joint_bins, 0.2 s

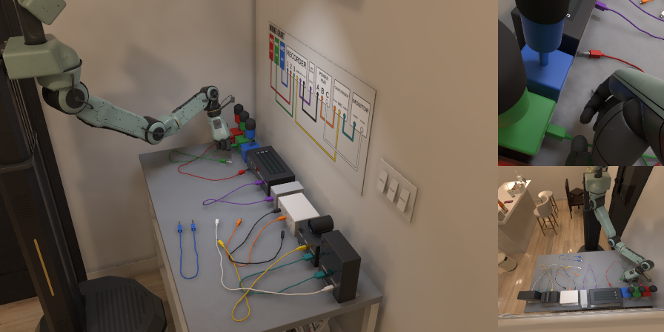R joints -30 45 60 -21 -107 128, 707 282 847, 25 30 -92, -12 -93 -34, 10, tips 22 36 128, 24 77 131, 8 52 89, -14 48 80. Torso joints 589. Base. Camera 211 -1566 1894, 26 81 -52, 95 -32 -1

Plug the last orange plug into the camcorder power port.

131 110 167 119 116 104 21 128 128 128 128 128 128 128 128 128 128 128 128 128 128 128 128
